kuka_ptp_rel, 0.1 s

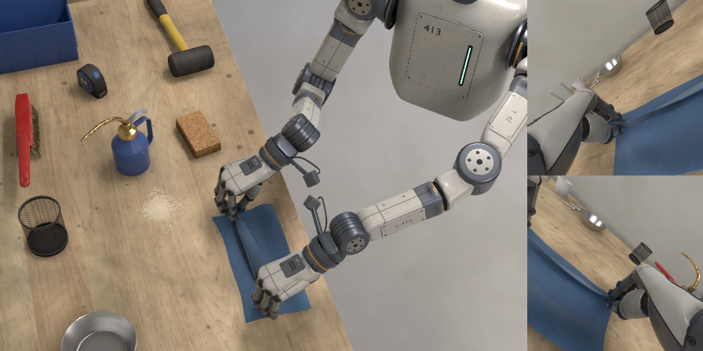R joints 6 19 -12 116 -21 -82 49, 473 -272 29, 25 -17 -95, 77 -57 30, 0, tips 17 40 125, 25 48 125, 4 51 126, -13 47 121, -28 49 110. L joints 70 -3 -85 38 66 -25 8, 624 -114 26, 22 -18 -96, -75 60 -28, 0, tips 16 -39 125, 25 -50 126, 5 -49 127, -13 -47 122, -28 -49 110. Torso joints 636. Camera 1385 273 1436, -56 -29 -77, -47 88 1

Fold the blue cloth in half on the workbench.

L: PTP_REL {A1 0.00, A2 -0.01, A3 0.01, A4 -0.03, A5 0.04, A6 0.00, A7 -0.05}
